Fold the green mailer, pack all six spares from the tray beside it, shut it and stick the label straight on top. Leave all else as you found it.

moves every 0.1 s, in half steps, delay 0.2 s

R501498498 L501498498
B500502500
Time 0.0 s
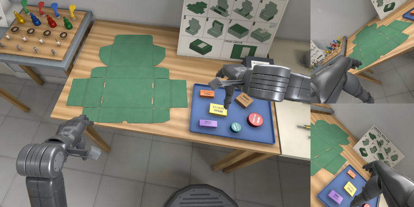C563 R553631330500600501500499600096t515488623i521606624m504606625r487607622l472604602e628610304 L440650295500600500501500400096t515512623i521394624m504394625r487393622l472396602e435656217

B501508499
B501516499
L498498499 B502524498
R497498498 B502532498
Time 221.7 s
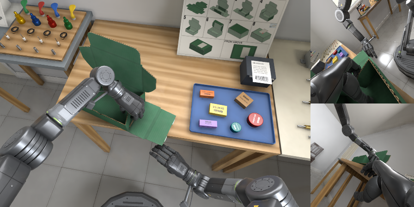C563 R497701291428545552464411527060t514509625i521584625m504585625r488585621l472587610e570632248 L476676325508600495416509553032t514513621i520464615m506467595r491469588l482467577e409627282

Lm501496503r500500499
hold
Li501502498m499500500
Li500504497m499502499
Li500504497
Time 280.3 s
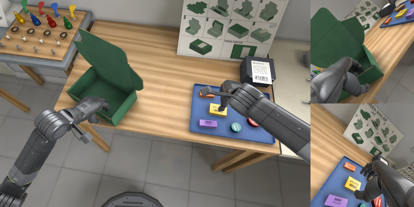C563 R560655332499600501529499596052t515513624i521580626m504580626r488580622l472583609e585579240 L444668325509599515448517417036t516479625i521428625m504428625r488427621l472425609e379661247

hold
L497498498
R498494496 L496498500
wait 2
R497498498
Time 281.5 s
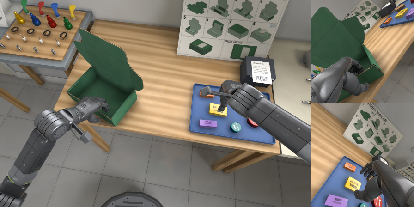C563 R560654332499600501529499596052t515513624i521580626m504580626r488580622l472583609e585579240 L444669325509599515448517417027t515474625i521432625m504432625r488431621l472429609e379661247

Lt500495500i500505500m500505500r500505500l500505500
Lt500495500i500505500m500505500r500505500l500505500
Lt500495500i500505500m500505500r500505500l500505500
Lt500495500i500505500m500505500r500505500l500505500
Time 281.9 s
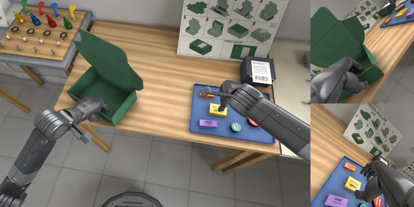C563 R560654332499600501529499596052t515513624i521580626m504580626r488580622l472583609e585579240 L444669325509599515448517417015t515468625i521438625m504438626r488437621l472435609e379661247

Lt500495500i500505500m500506500r500505500l500505500
Lt500495500i500505500m500506500r500505500l500506500
Lt500494500i500505500m500506500r500505500l501506500
Li500505500r500505500l501506500
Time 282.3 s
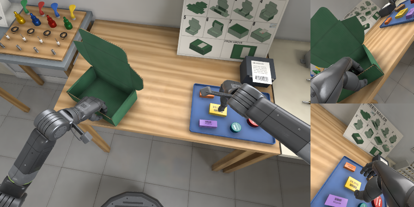C563 R560654332499600501529499596052t515513624i521580626m504580626r488580622l472583609e585579240 L444669325509599515448517417003t515463625i521444626m504445626r488444622l472442609e379661247

Lt501493497i500503498m500502498r500506500l500506500
Lt502485493i500506497m500503497r500502499l500501499
Lt502478490i500508496m500504497r501503499l501502499
Lr501503499
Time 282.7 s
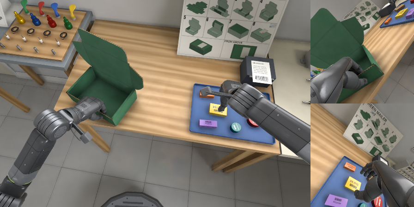C563 R560654332499600501529499596052t515513624i521580626m504580626r488580622l472583609e585579240 L444668325509599515447517417000t515461625i521447625m504447625r487448622l472447610e379661247

Lt501481493i499510496m501505498r500502499
L502498497r500502499
L510498495500498500500
L523498494500496500500
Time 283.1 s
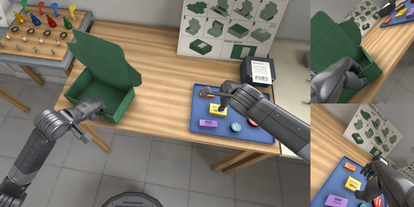C563 R560654332499600501529499596052t515513624i521580626m504580626r488580622l472583609e585579240 L444669325509599515447517417000t516460624i521446625m504447625r487448622l473448609e379661247

L534498491500494500500
L543498489500492500500
L550498489500490500500
L554496490501490498500t501482492i499512495
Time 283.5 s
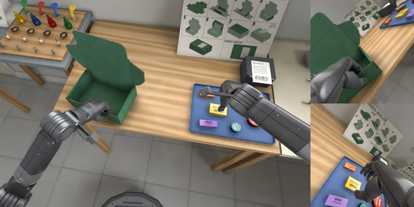C563 R560654332499600501529499596052t515513624i521580626m504580626r488580622l472583609e585579240 L450669324508599515451517415000t516459624i521446625m505447625r488449621l473448609e385662248

L555496488501492498500e534500514
L552498486500492500500e521492523
L552498486500490500500e516486527
L551498488500490500500e520484527
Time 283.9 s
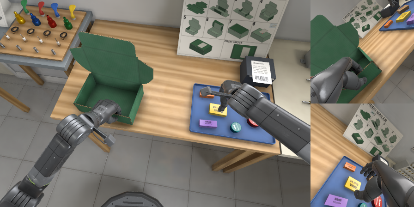C563 R560654331499600501529499596052t515513624i521580626m504580626r488580622l472583609e585579240 L461669322507599515456517412000t516459624i521445626m505448625r488449621l473448609e392663251

L553498489500492500500e522484529
L551500490500492500500e527486525
L551500490500490500500t500483493m500504498r500501499
L554498490501490498500
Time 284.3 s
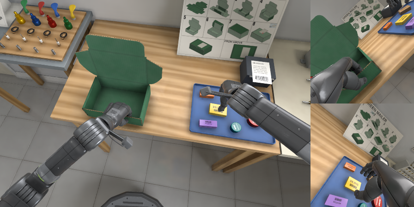C563 R560654332499600501529499596052t515513624i521580626m504580626r488580622l472583609e585579240 L471669320506599516462517409000t516459624i521445626m505448625r488450621l473448609e396660256

L554500490500492500500
L551498490500492500500
L546498492500492500500
L538498493e534494506
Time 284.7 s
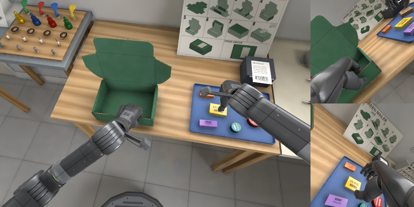C563 R560654331499600501529499596052t515513624i521580626m504580626r488580622l472583609e585579240 L482669318505599516468517407000t516459624i521445626m505448625r488450621l473448609e407659257

L528498494500496500500e521490511
L515498495
L507498497
hold
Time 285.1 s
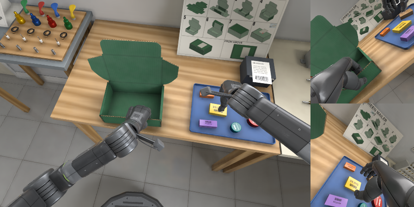C563 R560654332499600501529499596052t515513624i521580626m504580626r488580622l472583609e585579240 L488669317505599516471517406000t516459624i521445626m505448625r488450621l473448609e412658258

hold
hold
R500506500t500498500i500502499m500502499r500503500l500502500 L497498501
R502514501500498500500 L496498502501504498500t499484493
R503526502500496500500m500502500e504526505 L494498506501506498500
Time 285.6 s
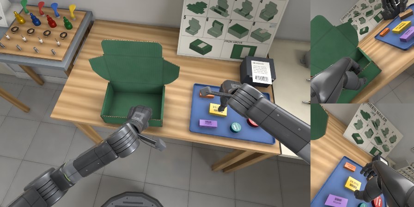C563 R560655332499600501529499596052t515513624i521581626m504581625r488581622l472583609e585579240 L489669317505599516471517406000t516459624i521445626m505448625r488450621l473448609e412658258

R505532503501494498500 L492498509500510500500
R505542503e503538502 L493498510500510500500
R503546502500494500500 L493498510500512500500
R503548499 L492496512500512500500
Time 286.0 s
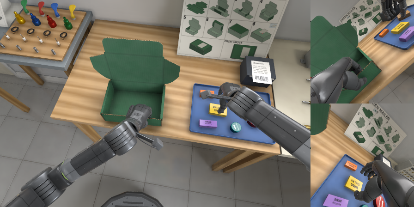C563 R561661333500600501526499597056t515512624i521582625m504583625r488583622l472585609e585584241 L488669319506599516466517408000t516459624i521445626m505448625r488450620l473448609e410657259

R500544500500496500500e500528504 L491496513500512500500
R499540497 L493498510500510500500
R498536496 L494500506501508498500
R499528497 L495498504500508500500
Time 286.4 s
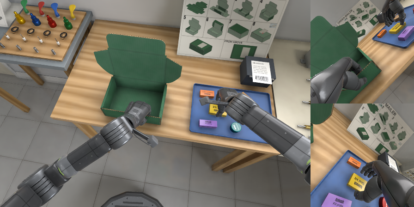C563 R561671333500600500523500597056t515512624i521582625m504583625r488583622l472585609e585590242 L487669321507599515459517410000t516459624i521445626m505448625r488450620l473448609e407656260

R498520499 L495498504
R498508499
hold
hold
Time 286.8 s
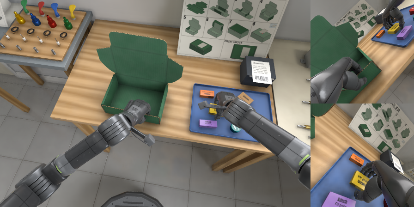C563 R561676333500600501523500597056t515512624i521582625m504583625r488583622l472585609e584592243 L486669322507599515456517412000t516459624i521445626m505448625r488450620l473448609e406655261

R498496499
hold
Rt500506500i500495500m500495500r500495500l500494500 Lt499492497i500507497m500501499
Lt499500500i500501500m500501500
Ri500495500m500495500r500495500l500495500 Lt500501500i500499500m500499500r500499500l500499500
Rt500504500i500496500m500495500r500495500l500495500 Lt500501500i500498500m500498500r500498500l500498500
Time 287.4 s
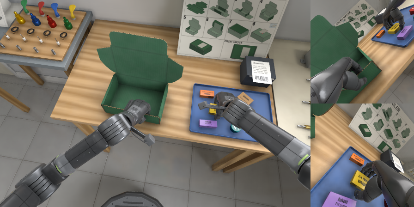C563 R561676333500600501523500597048t515516624i521579625m504579625r488579622l472580609e585592243 L486669322507599515456517412000t516460624i521445626m505447625r488450620l473448609e406655261

Rt500503500i500496500m500495500r500495500l500494500 Lt500502500i500498500m500497500r500497500l500497500
Rt500499500i500496500m500495500r500494500l500495500 Lt500503500i500497500m500497500r500496500l500496500
Rt500501500i500501501m500499500 Lt499509500i500492500m500491500r500491500l500492500
Rt500509499i499499500r500499499 Lt499513500i500488499m500487500r500486501l498485500
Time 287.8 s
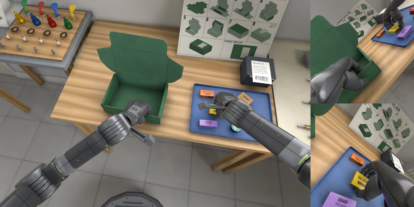C563 R561676333500600501523500597043t515517624i521575625m504574626r488574622l472574609e585592243 L486669322507599515456517412004t516463624i521442626m505444625r488447620l473445609e406655261

Rt501517497i499495499m500499499r500499499 Lm500489500r500487501l499488500
Rt501518497i500492499m500496499r500497499 Li500495500r500491501l500491500
Rt500515497m500494498
Rt500516497i500489498m500493498l500498500
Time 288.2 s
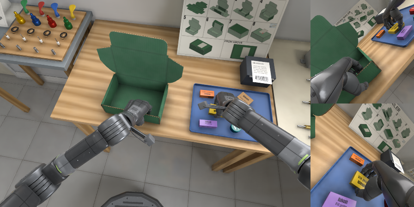C563 R561676333500600501523500597040t516520624i521575625m504575625r488574622l472573609e585592243 L486669322507599515456517412028t515475624i521431625m504432625r488432621l472430609e406655261

hold
hold
R499480497i500491499 L497476498e497490512
R499462497 L496456500
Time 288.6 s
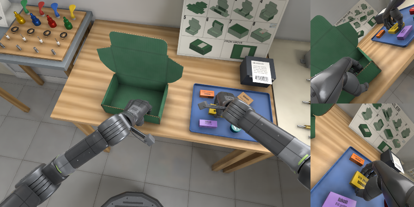C563 R561676333500600501523500597040t516519624i521574625m504574625r488573622l472571609e585592243 L486669322507599515456517412030t515476624i521431625m504431625r488431622l473429609e406655261

R495442497 L497436501503502499500
R491434496 L496432500499500497500
R472426496 L478440505494496491500e490478522
R450424501 L454454513488492482500e456476524
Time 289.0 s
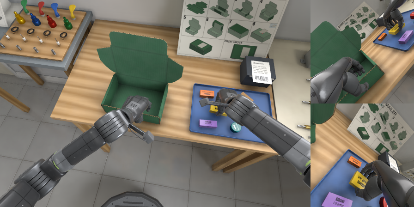C563 R561667332500600501523499597040t516519624i521575626m504574625r488573622l472571609e586589241 L486659323508598515456517412030t515476624i521431625m504431625r488431622l473429609e407652265

R430432502 L417470525484490478500e414472523
R418448502 L393476536480490475500
R416468501500502500500 L386478541481490474500e412486496
R418482502 L396476540483490475500
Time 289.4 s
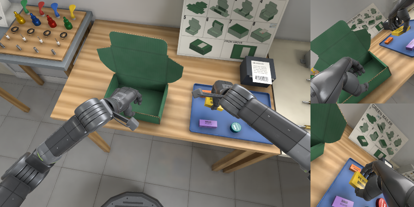C563 R549654333500600501523499597039t516519624i521574626m504574625r488572621l472571609e584584243 L473652327520598506463513408030t515476624i521431625m504431625r488430622l473429609e393647269

R421490501 L404474538486492474500
R415490502t499517496i499490498m501495499 L407476540486494474500
R409492505e455488552 L407478545486494474500
R406494509 L409478546486494474500
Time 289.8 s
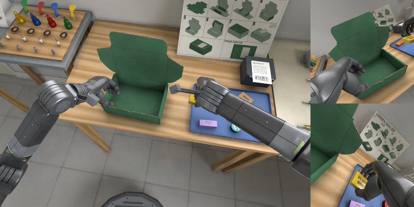C563 R533652334500600501524499597039t515520624i521574626m504574625r488572621l472571609e578583251 L455647335537593497470509405030t515476624i521431625m504431625r488430622l473429609e381646266

R406494509 L415476547489494474500
R406496509500502500500e439492554 L418476549489496474500
R406498509 L425478554489496474500
R405498510 L430480560489498474500
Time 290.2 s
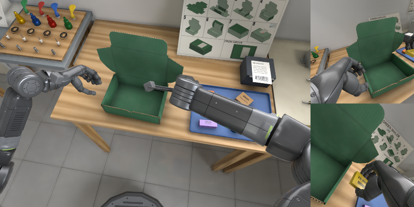C563 R515651336500600501525499597039t514520624i521574626m504574625r488572621l472571609e568581262 L438643345553584490475505403030t515476624i521431625m504431625r488430622l473429609e374643266

R407498511 L441484562489500476500
R408496514e426502545 L452488560491500480500
R411498516 L465492547494500484500
R410498518 L478494534496500488500
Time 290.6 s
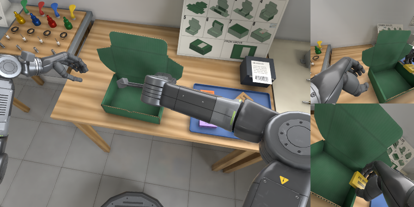C563 R497651339500600501525499597039t514520624i521574626m504574625r488572621l472571609e554581272 L427640357566573484475501403030t515476624i521431625m504431625r488430622l473429609e375637271

R409500520e416506534 L489494517
R409500520t501517497m500494499
R414504518
R421512518
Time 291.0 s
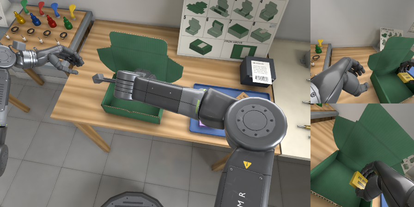C563 R479651344500600501525500597039t514520624i521574626m504574625r488572621l472571609e538582279 L424639362570569482475500403030t515476624i521431625m504431625r488430622l473429609e376633274

R430526519 L501498498
R436540518e425532513
R454560513
R473570509
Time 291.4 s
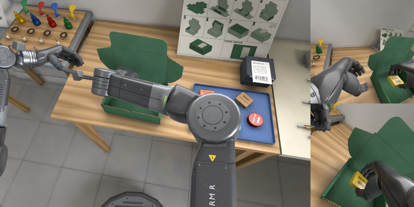C563 R464657348500600500525500597039t514520624i521574626m504574625r488571621l472571609e523587283 L424639362570569482475500403030t515476624i521431625m504431625r488430622l473429609e376633274

R491572503
R500566500
R504554498t502517497e486530500
R503538499
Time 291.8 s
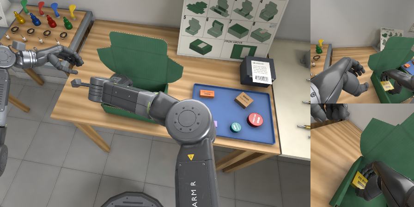C563 R460671350500600500525500597039t514520624i521574626m504574625r488571621l472571609e517596283 L424639362570569482475500403030t515476624i521431625m504431625r488430622l473429609e376633274

R501518498
hold
hold
hold
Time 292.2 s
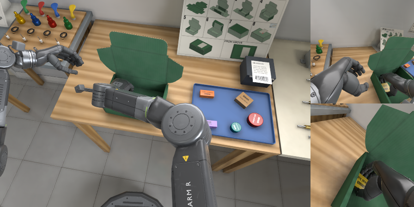C563 R460675350500600501525499597039t516519624i521574625m504573625r488572621l472571609e516599283 L424639362570569482475500403030t515476624i521431625m504431625r488430622l473429609e376633274

hold
hold
L506496499
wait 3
R503508495
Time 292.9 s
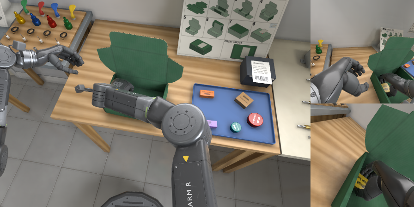C563 R460675350500600501525499597039t516519624i521574625m504573625r488572621l472571609e516599283 L424639362570569482475500403030t515476624i521431625m504431625r488430622l473429609e377633274

R503510495
R503510495t499517496i500491498r500499500
R503510495
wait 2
Rt500513498i500493499m500496499
Rt500504500i500498500m500499500r500499500
Rt500499500i500501500m500501500r500501500l500501500
Rt500499500i500501500m500501500r500502500l500502500
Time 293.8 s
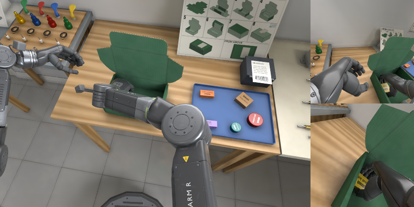C563 R460676350500600501525499597040t516519624i521574625m504574625r488573621l472571609e516599283 L424639362570569482475500403030t515476624i521431625m504431625r488430622l473429609e377633274

Rt500499500i500502500m500502500r500502500l500503500
Rt500498500i500502500m500503500r500503500l500503500
Rt500494500i500506500m500507500r500507500l500507500
Rt499487500i500513500m500513500r500512500l500516500
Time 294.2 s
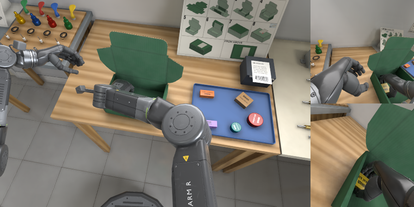C563 R460677350500600501525499597044t516517624i521577625m504576625r488575622l472574609e516599283 L424639362570569482475500403030t515476624i521431625m504431625r488430622l473429609e377633274

Rt499483500i500517500m500517500r500513500l500516499
Rt499485499i500515499m500515499
Rt500496500m500511500
Rt500503500i500498500m500507500
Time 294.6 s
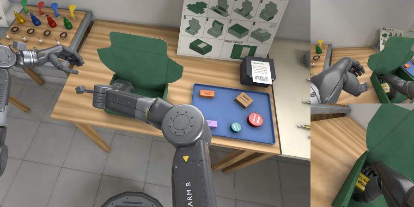C563 R460677349500600501525499597077t515501624i521593625m504591625r487589622l473591609e516599283 L424639362570569482475500403030t515476624i521431625m504431625r488430622l473429609e377633274

Ri500495501m500503501
Ri500495501m500501501
R503496499t500503500m500502500
R503482499t501509500i500495500m500497500
